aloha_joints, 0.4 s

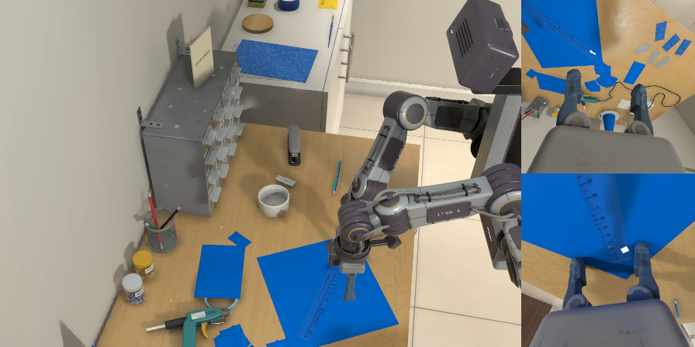R joints 118 -11 35 91 31 -28 128, 384 -37 15, -1 -2 -100, 90 -44 0, 72. L joints 159 2 -7 86 -1 -73 -6, 426 268 306, 0 0 -100, 0 100 0, 72. Torso joints 380. Base. Camera 554 1058 1400, 4 -71 -71, -100 -4 -2
[2.779, 0.038, -0.117, 1.497, -0.021, -1.280, -0.103, 1.00, 2.061, -0.188, 0.616, 1.585, 0.536, -0.484, 2.231, 0.99, 0.380, 0.000, 0.000, 0.000]

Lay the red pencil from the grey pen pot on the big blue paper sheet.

[2.779, 0.038, -0.117, 1.497, -0.021, -1.279, -0.103, 1.00, 2.218, -0.106, 0.654, 1.682, 0.560, -0.564, 2.211, 0.99, 0.380, 0.000, 0.000, 0.000]
